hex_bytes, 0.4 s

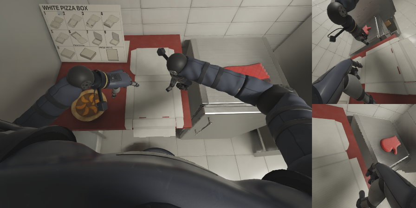R 89 601 351, -28 94 -20, 76 34 56, 28, tips 16 17 107, 16 77 107, 6 44 74, -10 40 66, -22 39 59. L -135 544 309, -4 99 16, -89 3 -46, 72, tips 15 12 123, 15 -105 124, 6 -43 75, -10 -40 66, -22 -39 60. Base. Head 11 66. Camera 1572, 0 91 41, 100 0 0

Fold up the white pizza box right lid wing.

803801805800800800B43800800800800800800800800800800800800800800800AA1641A5083D78DA73406800800800800800800800800800800800800800800800800800800800800
